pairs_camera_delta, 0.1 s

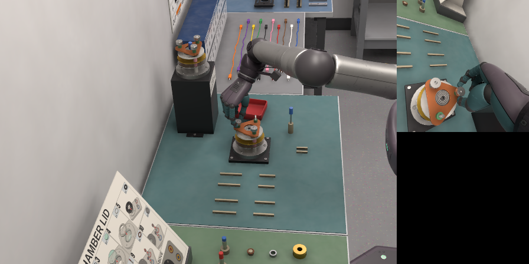R 127 -36 1798, 8 80 59, -78 42 -46, 9, tips 8 30 125, 23 63 126, 7 44 70, -10 42 62, -21 40 56. Base. Camera 1180, -8 -80 -60

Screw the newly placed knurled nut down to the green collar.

position x=+0 y=+0 z=+0 grip=+1 thumb thumb_x=-5 thumb_y=+0 thumb_z=+0 index index_x=+4 index_y=+0 index_z=+0 middle middle_x=+0 middle_y=+0 middle_z=+0 ring ring_x=+0 ring_y=+0 ring_z=+0 little little_x=+0 little_y=+0 little_z=+0 | base forward=+0 left=+0 turn_left=+0.0
